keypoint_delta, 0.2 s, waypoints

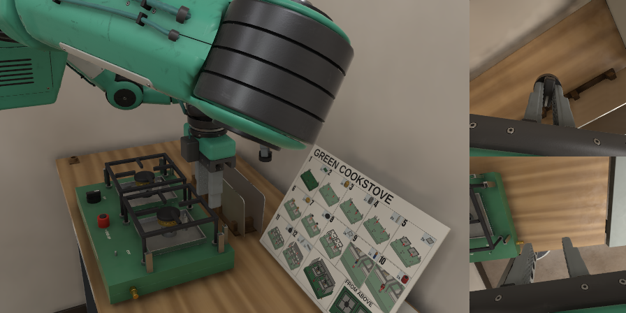R -36 396 686, 0 100 0, 48 0 -88, 40. L 107 550 1219, 14 99 -3, -27 1 -96, 13. Base. Camera 717, 1 42 91, 100 -3 0

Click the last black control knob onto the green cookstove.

R500500500500500500500500500 L483473487499500511494501486 B500500500
